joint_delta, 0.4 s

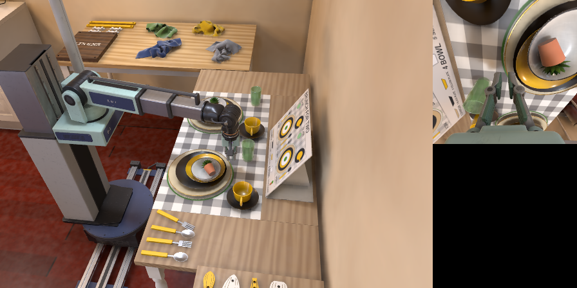R joints 13 92 113 113 3 -93 69, 716 -146 102, -1 5 -100, -99 -14 0, 12. Torso joints 599. Camera 855 -1214 1181, -13 72 -68, 99 14 -4

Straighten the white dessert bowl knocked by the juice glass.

R495499495495473512505488
